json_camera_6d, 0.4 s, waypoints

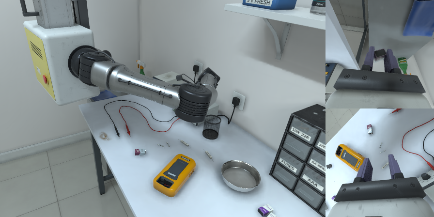R 87 -3 1047, -64 73 23, -11 -39 92, 42. L -346 -189 1587, 15 78 61, -47 -48 74, 28. Base. Camera 1470, 4 -87 -50
{"right": {"position": [0.087, -0.003, 1.047], "rotation": [-0.757, -0.566, -0.327, -0.106, -0.387, 0.916], "gripper": 0.042}, "left": {"position": [-0.346, -0.189, 1.587], "rotation": [-0.870, 0.398, -0.292, -0.469, -0.483, 0.739], "gripper": 0.028}, "base": [0.000, 0.000, 0.000]}

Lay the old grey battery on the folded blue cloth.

{"right": {"position": [0.087, -0.003, 1.048], "rotation": [-0.757, -0.566, -0.327, -0.106, -0.387, 0.916], "gripper": 0.042}, "left": {"position": [-0.448, -0.190, 1.721], "rotation": [-0.795, 0.540, -0.277, -0.555, -0.462, 0.692], "gripper": 0.000}, "base": [0.000, 0.000, 0.000]}
